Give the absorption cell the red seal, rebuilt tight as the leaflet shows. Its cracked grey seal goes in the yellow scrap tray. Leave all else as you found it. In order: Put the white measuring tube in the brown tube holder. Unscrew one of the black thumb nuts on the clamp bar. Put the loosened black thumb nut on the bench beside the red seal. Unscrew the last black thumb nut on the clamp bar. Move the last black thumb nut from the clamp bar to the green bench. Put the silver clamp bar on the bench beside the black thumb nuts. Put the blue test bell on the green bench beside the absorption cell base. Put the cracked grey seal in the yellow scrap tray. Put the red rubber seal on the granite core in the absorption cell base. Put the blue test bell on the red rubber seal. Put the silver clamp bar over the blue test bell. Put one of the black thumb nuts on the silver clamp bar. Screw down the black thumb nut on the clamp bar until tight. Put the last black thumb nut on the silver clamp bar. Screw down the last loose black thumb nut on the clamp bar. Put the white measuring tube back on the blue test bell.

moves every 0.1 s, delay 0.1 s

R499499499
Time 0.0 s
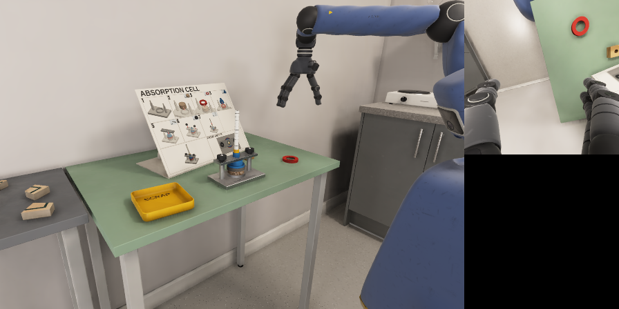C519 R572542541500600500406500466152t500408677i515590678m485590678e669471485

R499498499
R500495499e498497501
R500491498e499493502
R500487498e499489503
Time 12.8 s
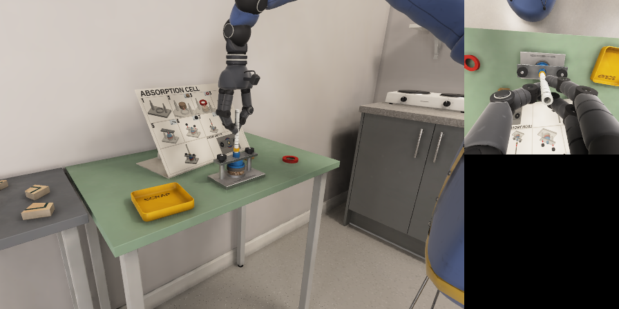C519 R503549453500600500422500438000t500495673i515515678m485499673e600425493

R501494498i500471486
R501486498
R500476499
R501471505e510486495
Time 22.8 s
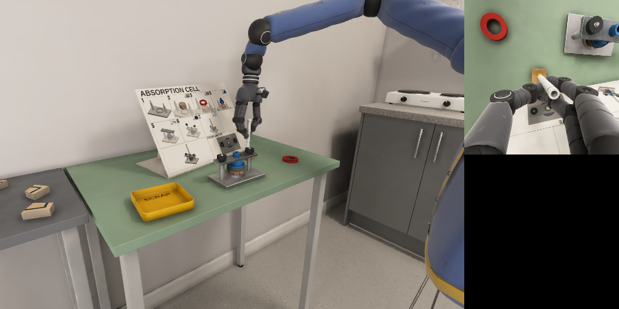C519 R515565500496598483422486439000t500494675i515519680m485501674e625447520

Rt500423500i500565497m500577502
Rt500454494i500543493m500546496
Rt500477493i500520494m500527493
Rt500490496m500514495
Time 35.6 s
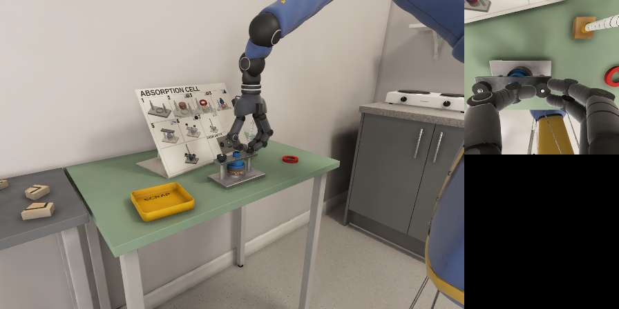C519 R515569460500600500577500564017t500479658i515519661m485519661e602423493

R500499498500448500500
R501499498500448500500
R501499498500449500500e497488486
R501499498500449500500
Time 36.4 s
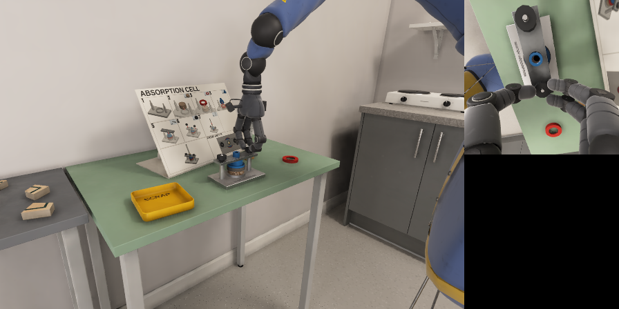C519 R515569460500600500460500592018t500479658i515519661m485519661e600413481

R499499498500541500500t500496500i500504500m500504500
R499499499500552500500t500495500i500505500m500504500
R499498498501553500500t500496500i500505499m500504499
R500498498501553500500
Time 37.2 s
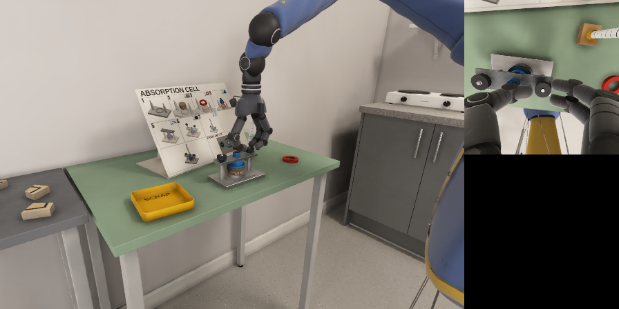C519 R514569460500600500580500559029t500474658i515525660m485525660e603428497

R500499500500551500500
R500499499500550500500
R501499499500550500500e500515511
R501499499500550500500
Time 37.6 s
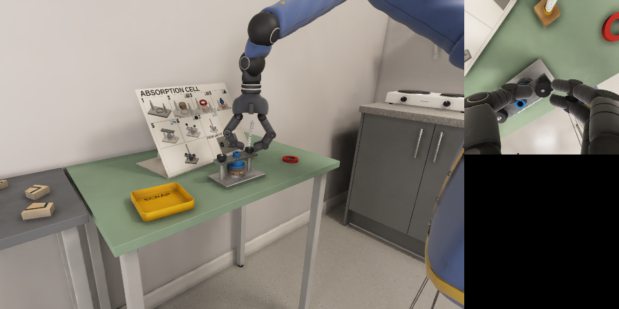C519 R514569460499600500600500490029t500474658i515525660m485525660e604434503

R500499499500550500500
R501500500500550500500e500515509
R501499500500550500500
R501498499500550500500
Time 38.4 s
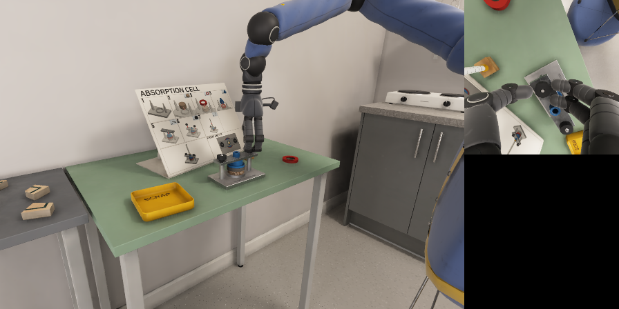C519 R515569461500600500502500400029t500474658i515525660m485525660e605444510

R501498498500550500500e501512507
R501499497500550500500
R501499498500550500500e500512506
R500499498500550500500
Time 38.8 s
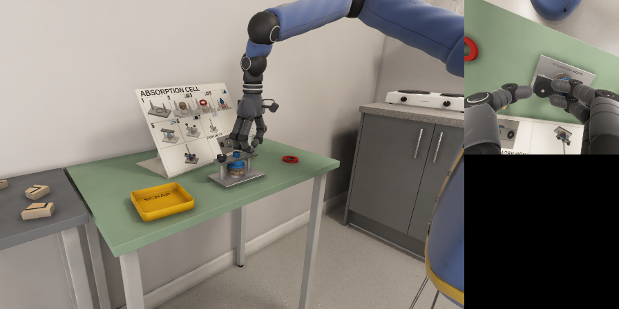C519 R516569461500600500435500424029t500474658i515525660m485525660e605449512

R500499498500551500500e499512506
R500500498500550500500
R500499498500550500500e499512505
R501499498500550500500
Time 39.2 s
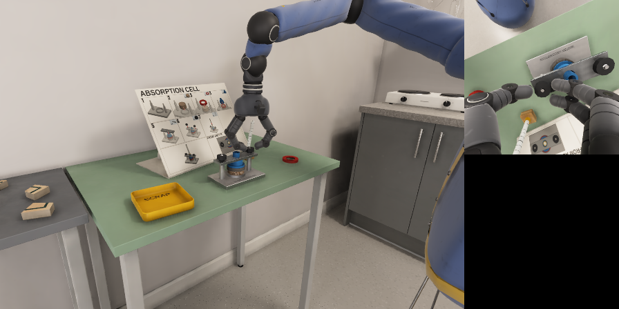C519 R516569460500600500401500486029t500474658i515525660m485525660e605453515

R500499498500540500500t500507500i500495500m500495500e500507503
R500499498500523500500e500498499
R500498498500509500500i500495500m500495500
Rt500498500i500495500m500495500
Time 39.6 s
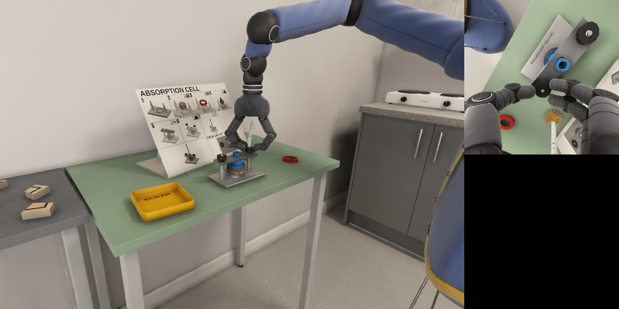C519 R516569460500600500406500533020t500478659i515522660m485521660e605455515

Ri500495500m500495500
R500500499t500502498i500498498m500497498
Rt500512494i500491495m500491495
R501500499500497500500t500520489i500486492m500485491
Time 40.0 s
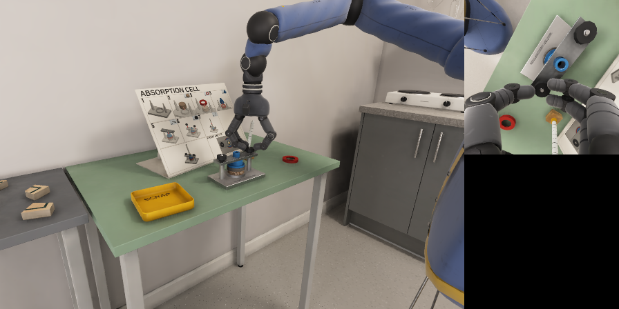C519 R515569460500600500406500534018t500478658i515519660m485519660e605455515

R501499499500480500500t500519489i500484492m500484491e501494498
R501499499500462500500t500520487i500483490m500482490
R500500499501452500500
R500500499501450500500e501492497
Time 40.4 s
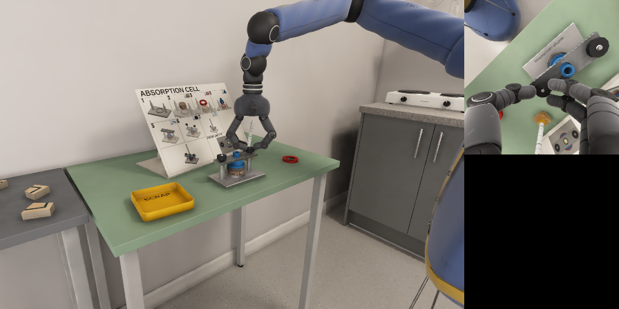C519 R516569460500600500400500499018t500479658i515520660m485520660e605452514

R500499499500450500500t500520488
R500499499500451500500e501490495
R500499499500451500500
R500499499501450500500e499489494
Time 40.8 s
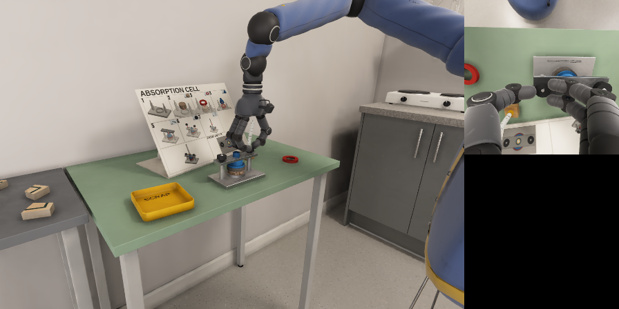C519 R515569461500600500425500434018t500479658i515520660m485520660e605448512

R499499499501450500500
R499499499500449500500e499489494
R499499499500449500500
R499499499500449500500e500489493
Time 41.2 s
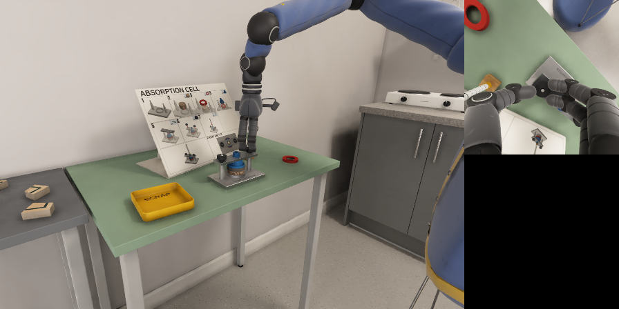C519 R515569461500600500479500402018t500479658i515520660m485520660e605443509

R499499499500449500500
R499499498500449500500e499489492
R500499498500449501500
R500499498500448501500e498488491
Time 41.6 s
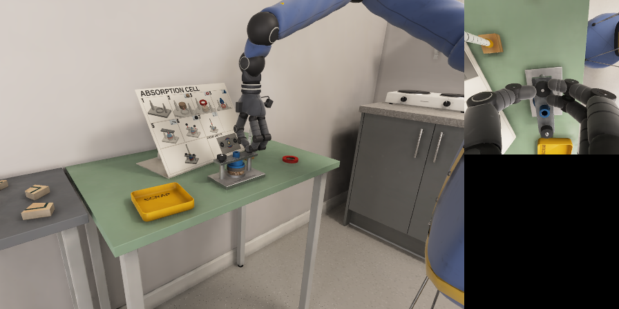C519 R515569461500600500558500418018t500479658i515519660m485519660e604438506

R499499498501448500500
R499499498501449500500e496488489
R500499498500449500500
R500500498500449500500e498488490
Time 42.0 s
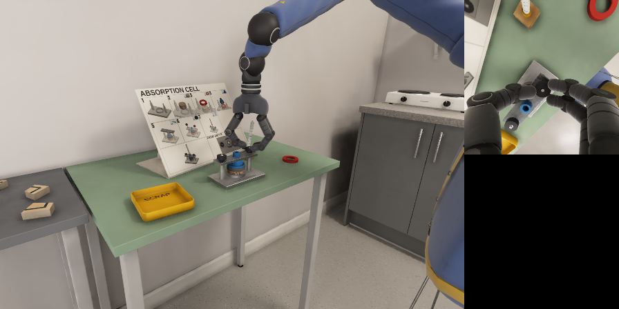C519 R514569460500600500595500470018t500479658i515520660m485520660e604432501

R500500498500448500500
R500500498501448500500e497487488
R500500498500449500500t500519488i500483491m500483491
R500500498500449500500e498487487
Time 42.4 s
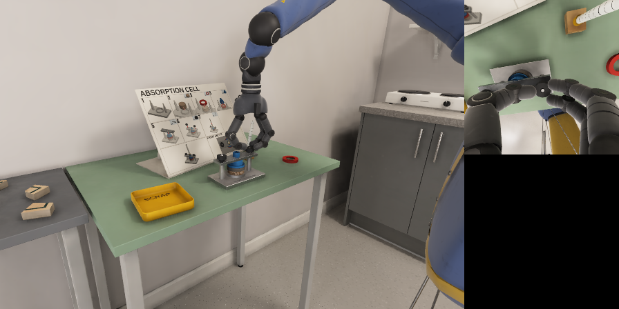C519 R514569460500600500586500551018t500479658i515520660m485520660e603427496

R500500499500449500500
R500499499501448500500
R501499499500448500500e497488487
R501499499500449500500
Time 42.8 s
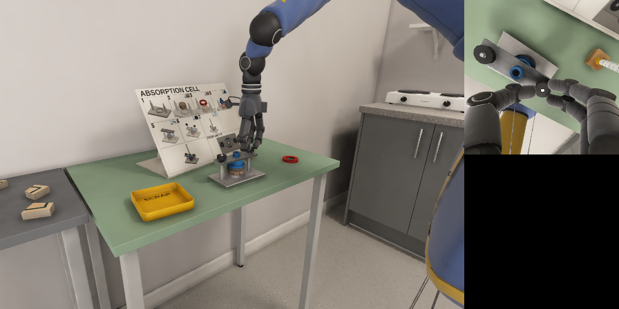C519 R515569460500600500529500596018t500479658i515519660m485520660e602421491

R500499499500449501500
R500500499500455501500t500513492i500489494m500489494
R500500499500474500500t500503499i500497499m500497499
R499500499501499500500t500499500i500501500m500501500e498506505
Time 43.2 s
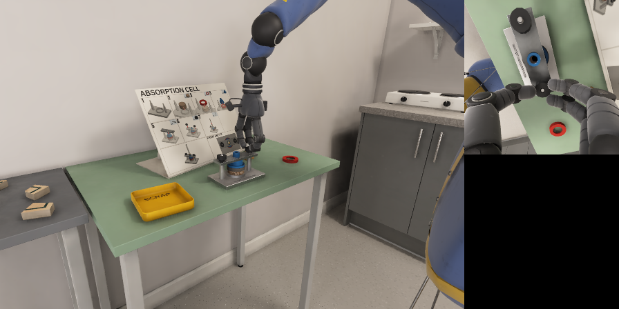C519 R515569460499600500463500593018t500479658i515519660m485519660e602416486

R499500499500526500500t500497500i500503500m500503500e500513514
R499500499500544500500t500496500i500504500m500504500
R499499499500552500500t500495500i500505500m500505500
R499498498500553500500t500496500
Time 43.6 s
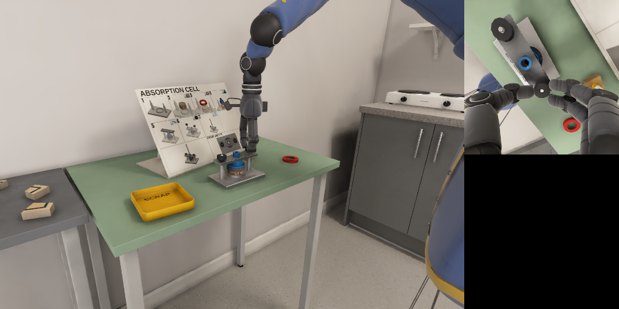C519 R515569460500600500502500600024t500476658i515522660m485522660e602419489

R499498498500553500500e501516514
R499499499500553500500t500499500
R499499499500552500500
R500499500500552500500e500515513
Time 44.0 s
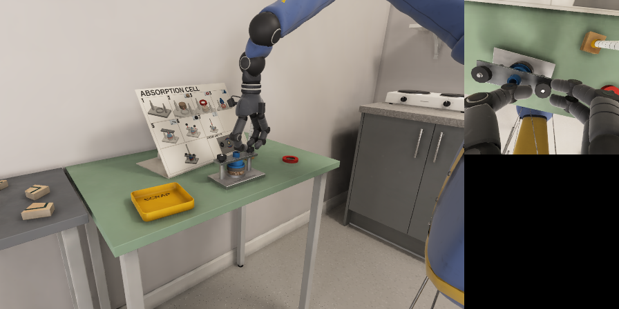C519 R514569460499600500571500570030t500473658i515525660m485525660e603425495

R500499500500552500500t500501501
R500498498500551500500
R501500499500550499500e500516512
R501499500500550499500
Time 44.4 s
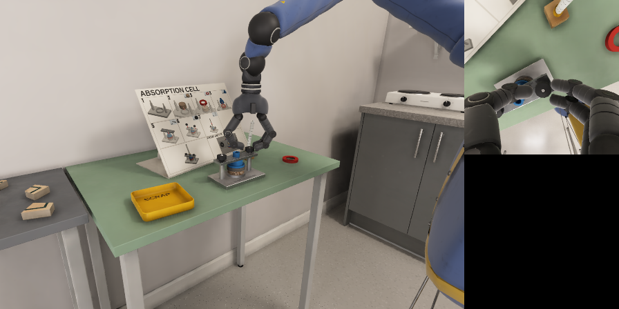C519 R514569460499600500600501503029t500474659i515525660m485525660e604431501

R501499499500550500500e501514510
R501498499500550500500
R501498499500550500500
R500499500500550500500e501514510
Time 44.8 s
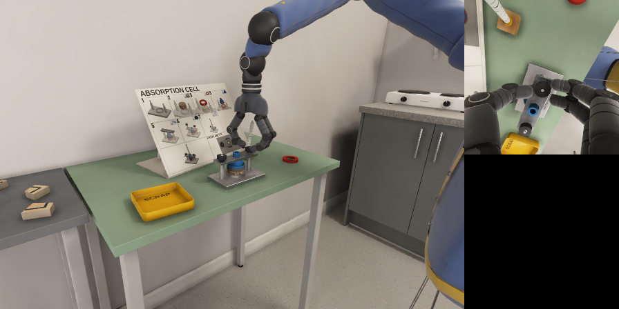C519 R515569461500600500577500436029t500474659i515525660m485525660e605437505

R500499500500550500500
R501499499500550499500
R501499498500550499500e499514508
R500499498500550500500
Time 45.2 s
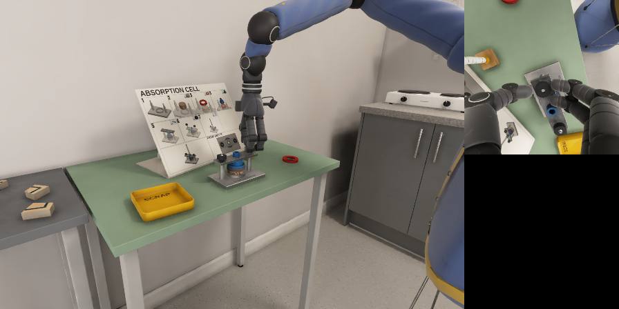C519 R515569461500600500525500403029t500474659i515525660m485525660e605442509

R501499498500551500500e500512507
R501500499500550500500
R501499499500550500500
R501499498500550500500e499513506
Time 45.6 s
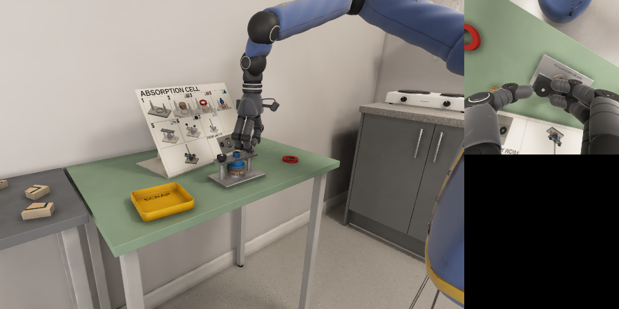C519 R515569461499600500446500416029t500474659i515525660m485525660e605447512

R501499498500550500500
R500499497500550500500e498511504
R500499497500550500500
R500499498500550500500e499511505
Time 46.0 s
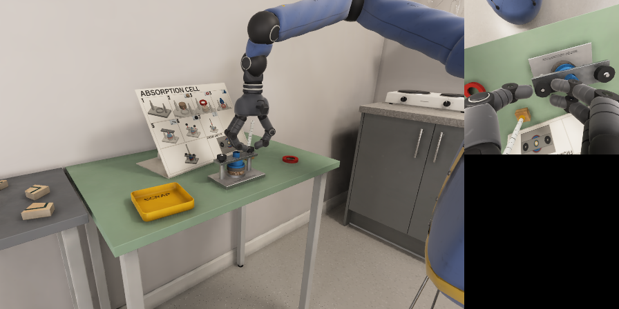C519 R515569461500600500404500473029t500474659i515525660m485525660e605452514

R501499498500549500500t500501500i500499500m500498500
R500499498500537500500t500505500i500495500m500495500e499506502
R500500498500520500500m500495500e499498498
Rt500504500i500495500m500495500
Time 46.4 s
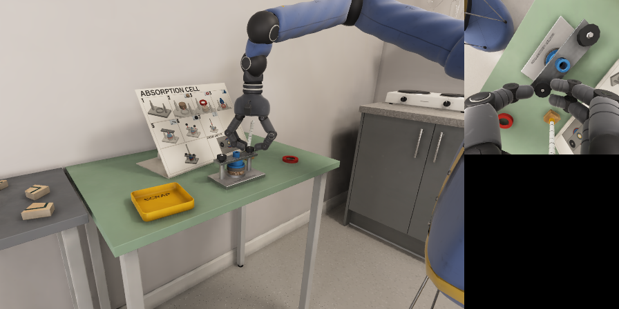C519 R516569460500600500404500529026t500475659i515524660m485524660e605455515

R500499498500501500500t500498500i500495500m500495500
Rt500499499i500499500m500499500
Rt500502498i500499499m500498499
Rt500505498i500497499m500497498
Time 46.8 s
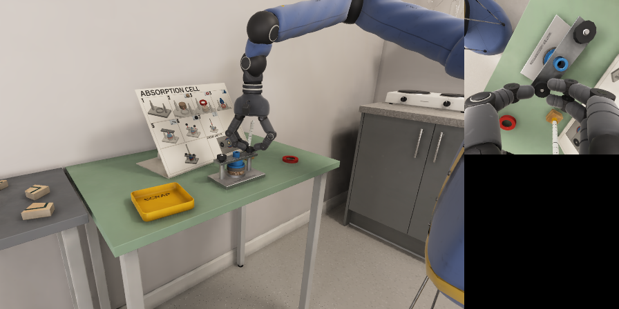C519 R515569460500600500406500535020t500476659i515519660m485519660e605454515

R501499499500486500500m500496498
R501498499500467500500t500505498i500496498e501493497
R500498499500454500500i500495498m500495498
R500498499500451500500t500505498e501490495
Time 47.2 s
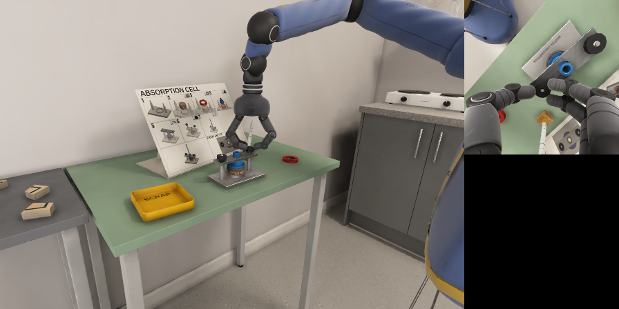C519 R515569460500600500400500506018t500478658i515519660m485519660e605452514

R500498499500450500500m500494498
R500498499501451500500t500506497i500494497m500494497e500490495
R500498499501451500500i500493497m500493497
R500499499500451500500t500507497e500489494
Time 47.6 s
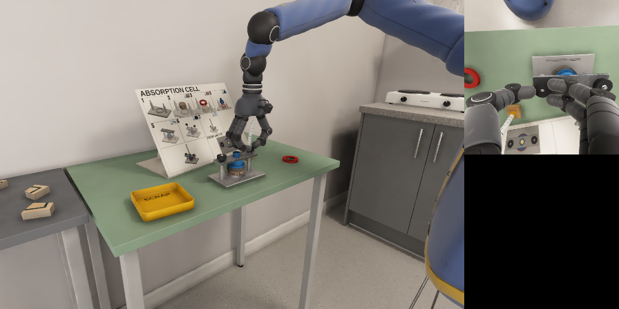C519 R515569461500600500416500446018t500478658i515519660m485519660e605448512

R500499499500450500500
R500499499500451500500t500508496i500492496m500492496
R500499500500451500500e499490494
R500499500500450500500
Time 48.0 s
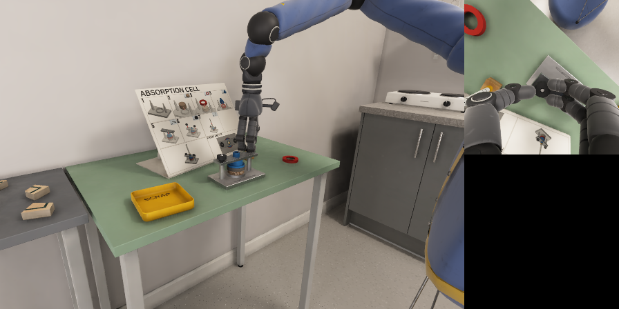C519 R515569461500600499480500402018t500478658i515519660m485519660e605443509

R499499500501449501500t500509496i500491495m500491495e499488492
R499499500501448501500
R499499500500448500500e498488491
R499499499500448500500t500510495i500490495m500489495
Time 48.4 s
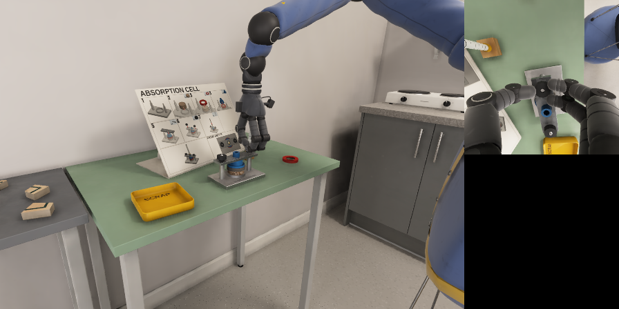C519 R515569461500600500552500414018t500479658i515519660m485519660e605438506

R500499499501449500500
R500499499501449500500t500511494i500488494m500488494e498487489
R500498499500449500500
R500498498500448500500e498487489
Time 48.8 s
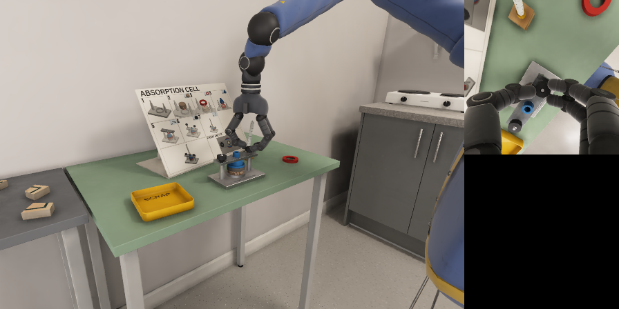C519 R514569460500600500596500471018t500479658i515519660m485520661e604432501

R500498499500448500500
R500499498501448500500t500513493i500487493m500487493e497486487
R500499498500449501500
R500499498500448500500e498486487
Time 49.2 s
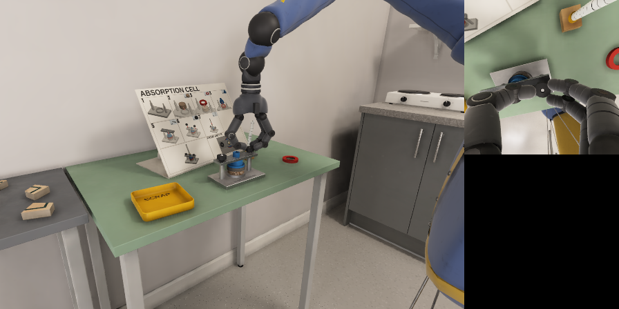C519 R515569460500600500589500545018t500479658i515519660m485519661e603426496

R500498499500448500500t500514493i500486493m500486493
R500498498501448500500
R500499499500449500500t500515492i500485492m500485492e497487486
R500499499500449500500
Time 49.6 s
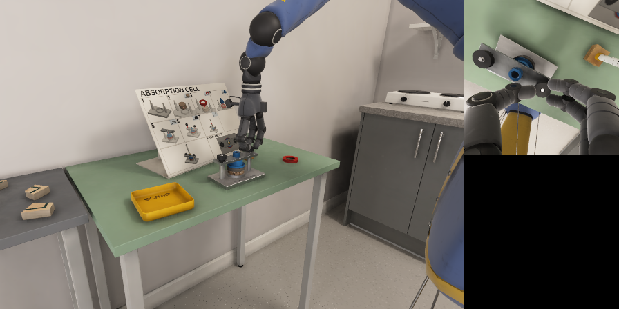C519 R515569460500600500536500593018t500479658i515519660m485519661e602420490

R500499499500449500500
R500499499500450500500t500514493i500486493m500486493e497489486
R500499499500465500500t500506497i500494497m500494497e498495492
R500499499501487500500t500499500i500501500m500501500e500504504
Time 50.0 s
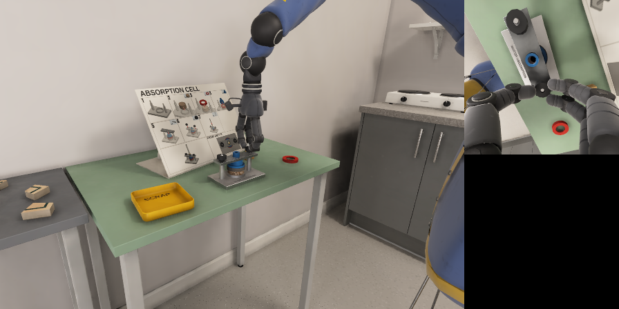C519 R515569460500600500466500594018t500479658i515519660m485519661e601414484

R499499499500516500500t500498500i500502500m500502500
R499499499500538500500t500496500i500504500m500504500
R499499498500550500500t500495500i500505500m500505500e501515516
R499499498501553500500i500505500m500505500
